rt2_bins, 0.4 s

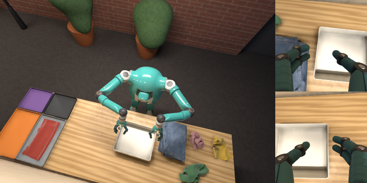R 558 -139 1091, 50 -1 -87, -1 -100 0, 53, tips 0 -35 146, 12 34 147, -12 34 147. L 540 179 1092, 50 0 -87, 0 -100 0, 52, tips 0 35 145, 12 -35 147, -12 -34 146. Base. Camera 872 15 2483, -48 -6 -87, -21 98 5

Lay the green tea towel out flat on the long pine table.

0 128 128 128 128 128 128 148 128 128 128 128 128 128 128 128 128 128 128 128 128 128 128 149 128 128 128 128 128 128 128 128 128 129 186 128
